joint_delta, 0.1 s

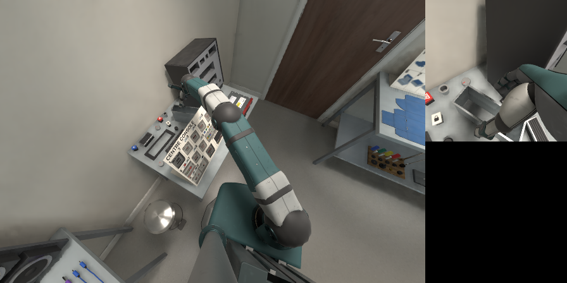R joints -48 69 45 36 44, 550 601 199, -30 30 -91, 95 23 -23, 78, tips 15 0 125, 21 93 126, 5 93 125. Torso joints 707. Base. Head 20 62. Camera 1 195 880, 45 16 -88, 34 -94 0

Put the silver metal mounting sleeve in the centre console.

R509520508460478501t500500500i500500500m500500500 B500500500
